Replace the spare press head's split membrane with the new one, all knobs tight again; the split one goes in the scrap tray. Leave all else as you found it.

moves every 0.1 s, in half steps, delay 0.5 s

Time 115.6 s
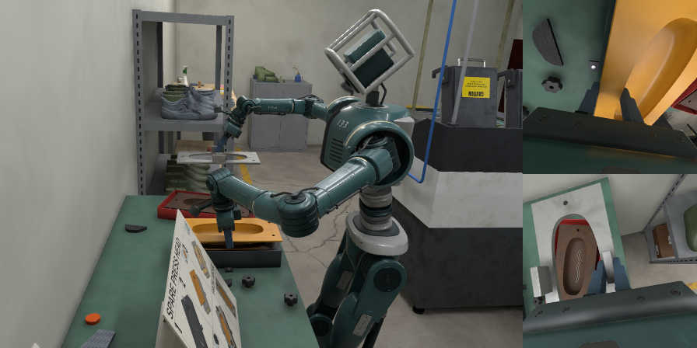C518 R463622686451587493486500599014e560577718 L485654550514596524489478597036e526598480

L504498492
L508498498
L510500504
L510504506
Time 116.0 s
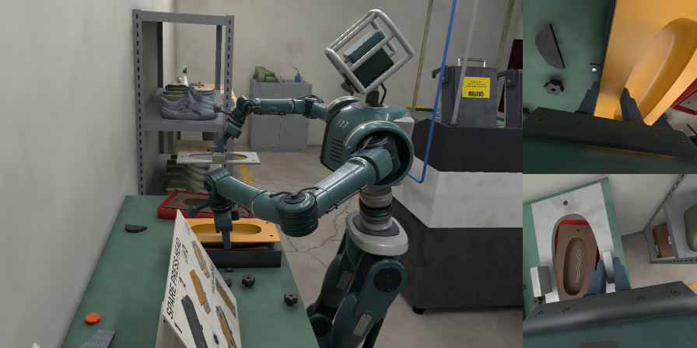C518 R463622686451587493486500599014e560577718 L484654549514596524489477597036e526598480

L508510504
L504516502
L504520500
L504520500
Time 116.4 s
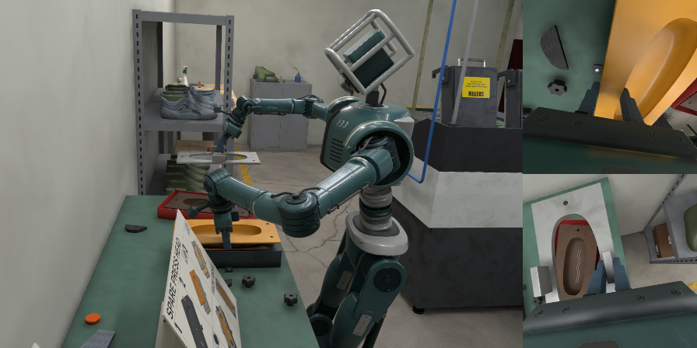C518 R463622686451587493486500599014e559577718 L484654548514596524488477597036e527597479

hold
hold
L504514500
L504508500496500500500
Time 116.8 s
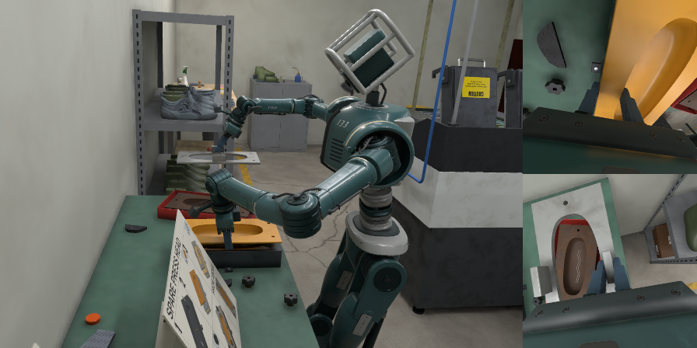C518 R463622686451587493486500599014e559577718 L485654549514596526488475596036e528598478

L504502500
L504498500
L498498502
L490498504
L492498508
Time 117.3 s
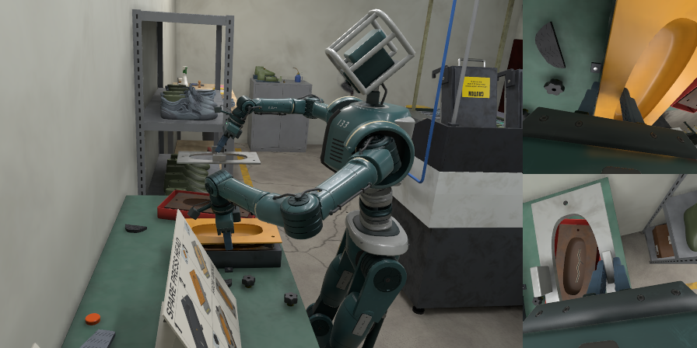C518 R463622686451587493486500599014e560577718 L485654549514595527488475596036e528598478

L500498508
L506498508
L508498506
L510498502
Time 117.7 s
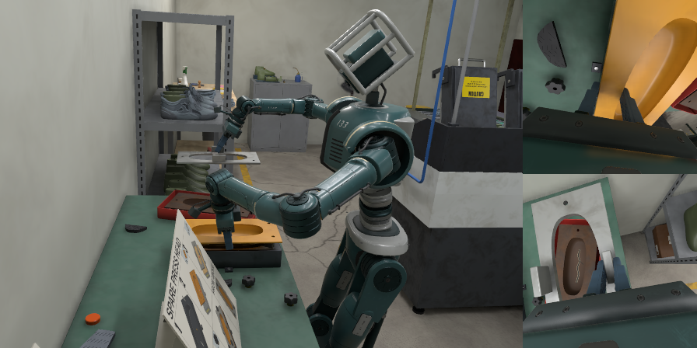C518 R463622686451587493486500599014e560577718 L485654549514596525488477597036e527598479

L512498500
L510498496
L508498494
L506498492
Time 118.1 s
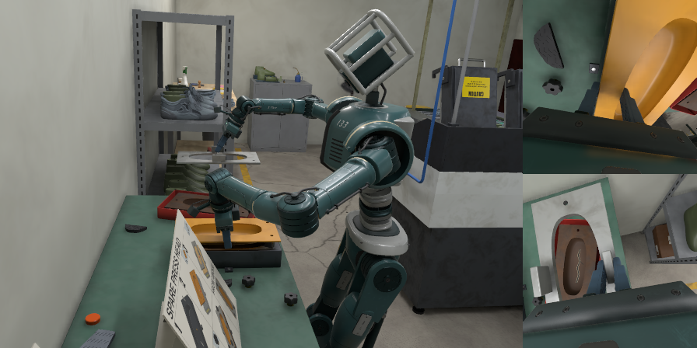C518 R463622686451587493486500599014e559577718 L484654550514596525488477597036e527598480

L506498492
L502498492
L500498490
L498498490
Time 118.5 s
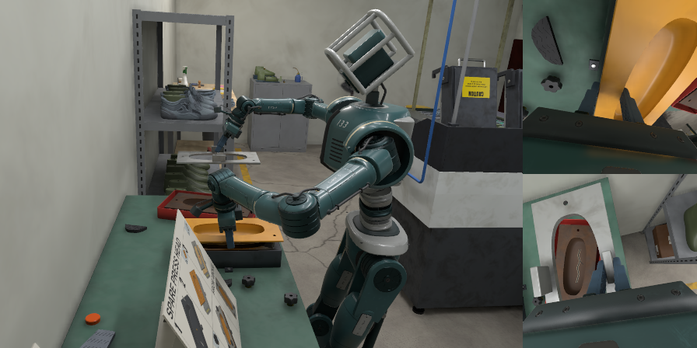C518 R463622686451587493486500599014e560577718 L486654550514596525488477597036e528598479

L496498492
L492498494
L490498496
L490498500
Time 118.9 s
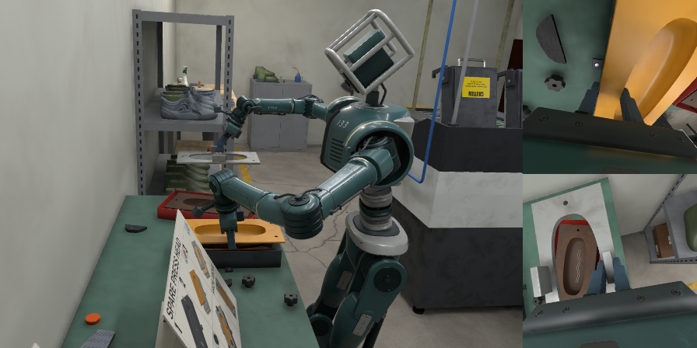C518 R463622686451587493486500599014e559577718 L487654549514596525489477597036e529598478

L492498502
L492498504
L494498506
L496498508
